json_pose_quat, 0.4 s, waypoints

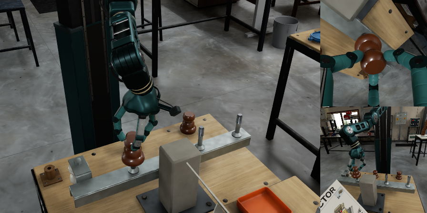R 507 -345 241, -4 -26 -97, -12 -96 26, 40, tips 0 -28 151, 24 14 152, -25 15 152. Base. Camera 1074 -874 878, -55 62 -56, 74 67 1
{"arm": {"position": [0.507, -0.345, 0.241], "rotation": [0.130, 0.989, -0.063, -0.011], "gripper": 0.040, "thumb": [0.000, -0.028, 0.151], "index": [0.024, 0.014, 0.152], "middle": [-0.025, 0.015, 0.152]}, "base": [0.000, 0.000, 0.000]}

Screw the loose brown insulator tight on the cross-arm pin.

{"arm": {"position": [0.506, -0.346, 0.242], "rotation": [0.114, 0.855, -0.502, -0.066], "gripper": 0.026, "thumb": [0.000, -0.011, 0.144], "index": [0.003, 0.002, 0.141], "middle": [-0.003, 0.002, 0.140]}}
